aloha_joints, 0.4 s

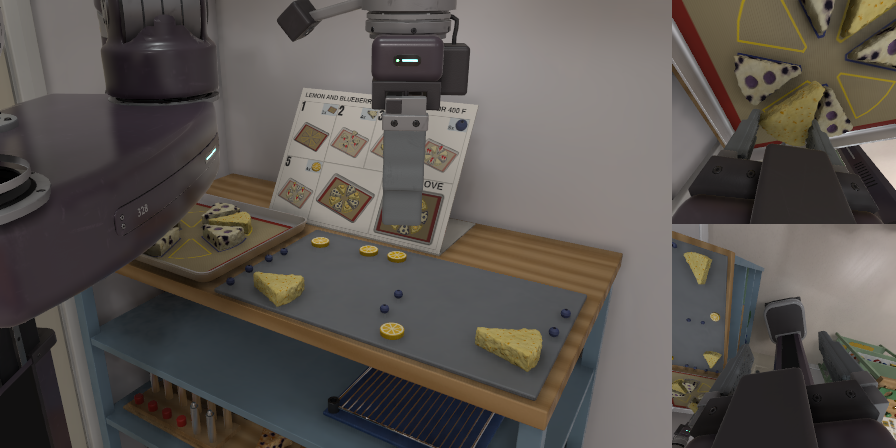R joints -28 9 20 113 0 37 28, 346 -33 325, 0 0 -100, 0 -100 0, 94. L joints 121 66 17 71 1 27 -83, -176 581 63, 1 0 -100, 63 -78 1, 66. Torso joints 882. Base. Camera 342 -503 480, -10 92 -37, 99 11 -1
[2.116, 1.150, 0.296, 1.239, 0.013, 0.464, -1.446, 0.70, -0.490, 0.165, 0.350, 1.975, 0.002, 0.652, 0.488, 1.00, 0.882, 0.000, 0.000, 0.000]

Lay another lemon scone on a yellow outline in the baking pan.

[2.138, 1.144, 0.304, 1.249, 0.007, 0.449, -1.439, 0.60, -0.490, 0.165, 0.350, 1.975, 0.001, 0.652, 0.490, 1.00, 0.882, 0.000, 0.000, 0.000]
